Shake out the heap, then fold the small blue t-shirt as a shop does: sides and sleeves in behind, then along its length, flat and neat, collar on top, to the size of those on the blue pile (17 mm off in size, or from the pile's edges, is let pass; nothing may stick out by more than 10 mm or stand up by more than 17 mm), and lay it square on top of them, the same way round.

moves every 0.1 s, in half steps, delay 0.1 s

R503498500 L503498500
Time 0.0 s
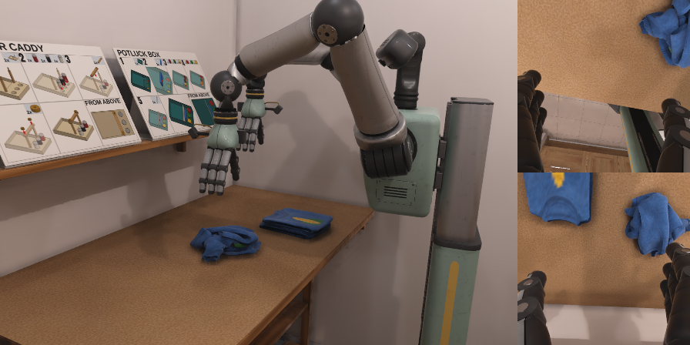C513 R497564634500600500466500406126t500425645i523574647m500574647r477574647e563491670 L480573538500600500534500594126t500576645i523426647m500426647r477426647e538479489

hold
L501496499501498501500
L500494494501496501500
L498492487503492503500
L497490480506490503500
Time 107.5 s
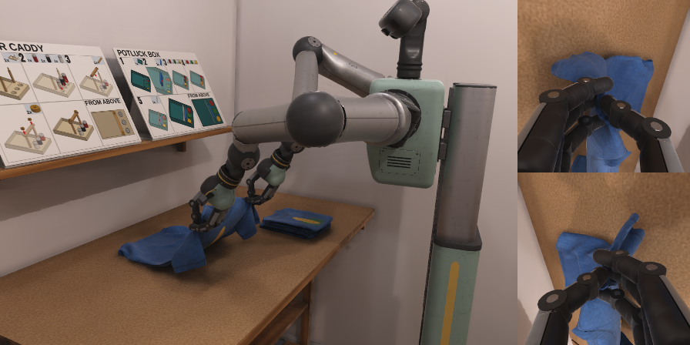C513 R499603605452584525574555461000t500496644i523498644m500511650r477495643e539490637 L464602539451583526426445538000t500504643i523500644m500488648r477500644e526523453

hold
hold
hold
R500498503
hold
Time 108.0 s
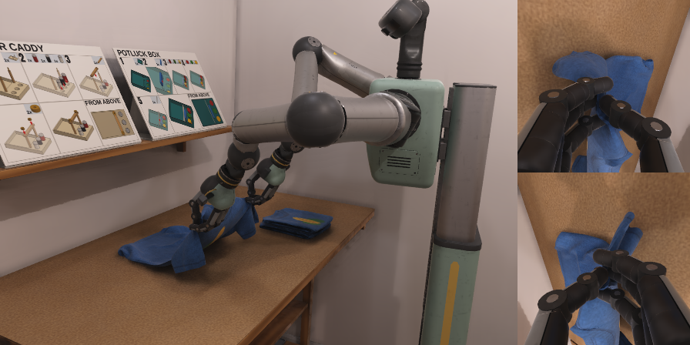C513 R499603605452584525575554461000t500496644i523498644m500511650r477495643e539490638 L464602538451584526426445538000t500504643i523500644m500488648r477500644e526523453

R501498501
hold
hold
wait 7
R503498497499498499500 L504500498496504499500
R504496493500498497500 L504500496492510500500
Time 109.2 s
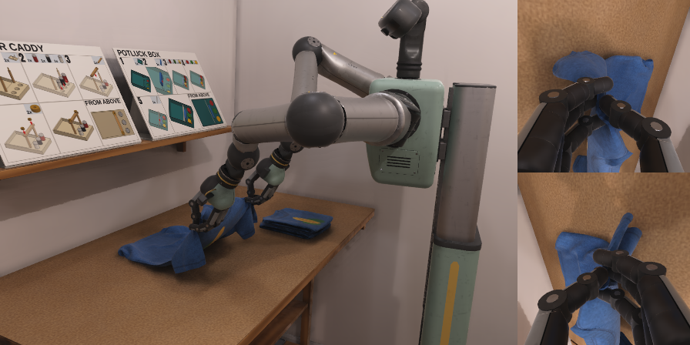C513 R499603605452584525575554461000t500496644i523498644m500511650r477495643e539490638 L464602538451584526426445538000t500504643i523500644m500488648r477500644e526523453

R504494490500496494500 L504500493490516502500
R505492489501494493500 L505500489489520500500
R505492489501492493500 L507500487486522500500
R505494489500492494500 L505500489486522500500
R505494489498494493500 L505500489486522500500
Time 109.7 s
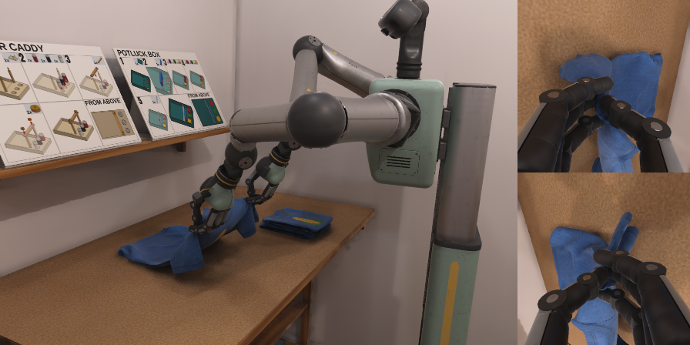C513 R499602602455586523579550465000t500496644i523498644m500511650r477495643e539489638 L465602536455586524433450555000t500504643i523500644m500488648r477500644e527523452

R507494490500494492500 L507498490486522500500
R507494490501492493500 L507498487486522500500
R507494487501492493500 L507500487486522500500
R507494487498494493500 L505500489487520502500
R504494490500496494500 L505500491489518500500
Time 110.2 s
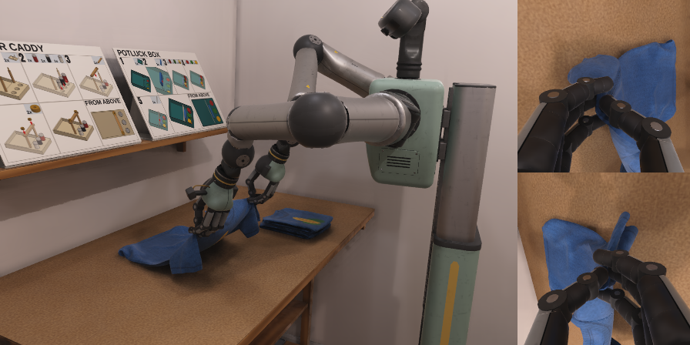C513 R500601598460589521585545471000t500496644i523498644m500511650r477495643e540489638 L466603532460589522447458573000t500504643i523500644m500488648r477500644e527523452

R504496493500496494500 L505500494490514499500
R504498496500496497500 L503498497493510499500
L501498499
L503498500499502501500
hold
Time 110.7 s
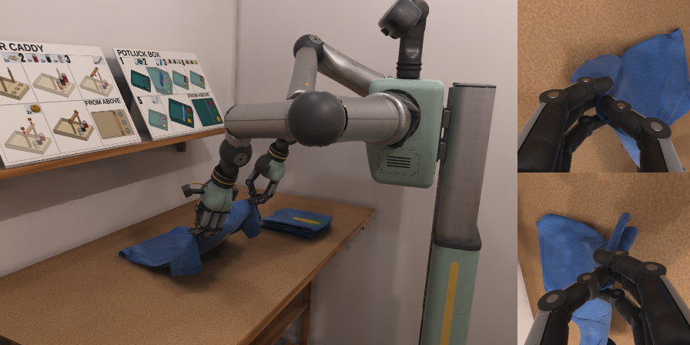C513 R501600596463591519587541474000t500496644i523498644m500511650r477495643e540489638 L466603531463591520456464582000t500504643i523500644m500488648r477500644e526522453

hold
hold
hold
hold
R503498500
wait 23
R509498503500500497500 L510504504
R517500505500498497500 L517512505499500499500
R524502506500498497500 L524520506498500496500
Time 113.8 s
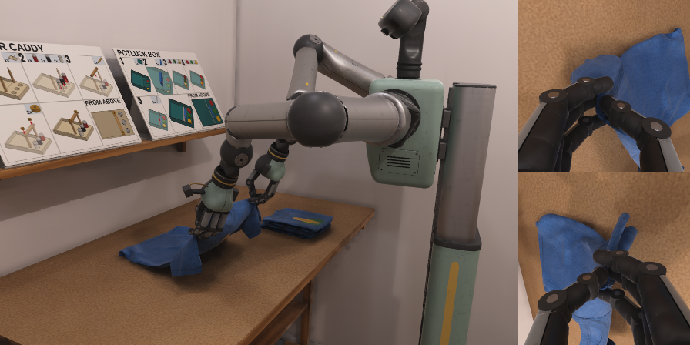C513 R501600596463591519588541474000t500496644i523498644m500511650r477495643e540489638 L467604531462590520456464582000t500504643i523500644m500488648r477500644e527523452

R529506508498498496500 L529526508498500496500
R530510506498498496500 L531530507497500497500
R528512502498498496500 L530528506497500497500
R528514499498496496500 L530528500498500496500
R528514496498496496500 L527528498500498494500
